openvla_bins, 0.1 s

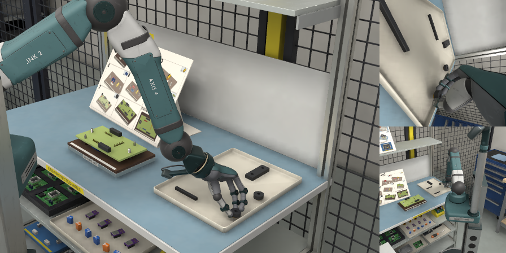R 112 206 1276, 36 93 4, 70 -30 65, 19, tips 15 28 124, 24 60 125, 6 62 125. Base. Camera 1608, 1 -91 -42

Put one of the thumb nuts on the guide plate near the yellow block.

128 117 123 128 128 128 7 127 127 128 128 128 128 128 128 128 128 128 128
